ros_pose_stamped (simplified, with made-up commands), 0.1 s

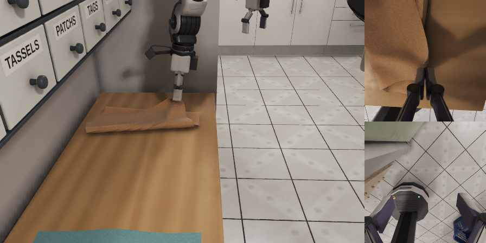R 678 -249 999, 0 0 -100, 0 -100 0, 96. L 593 224 904, 6 13 -99, 69 -73 -6, 2. Camera -99 808 1326, 66 -57 -49, -66 -75 -2
right_pose: {position: {x: 0.6785, y: -0.2489, z: 0.9993}, orientation: {x: -1.000, y: 0.000, z: 0.001, w: 0.000}}
right_gripper: {position: 0.0960}
left_pose: {position: {x: 0.5934, y: 0.2236, z: 0.9042}, orientation: {x: -0.927, y: -0.367, z: -0.049, w: 0.049}}
left_gripper: {position: 0.0017}

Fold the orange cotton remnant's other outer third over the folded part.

right_pose: {position: {x: 0.6796, y: -0.2488, z: 0.9986}, orientation: {x: -1.000, y: 0.000, z: 0.001, w: 0.000}}
left_pose: {position: {x: 0.5633, y: 0.2204, z: 0.8944}, orientation: {x: -0.952, y: -0.302, z: -0.027, w: 0.035}}
left_gripper: {position: 0.0005}
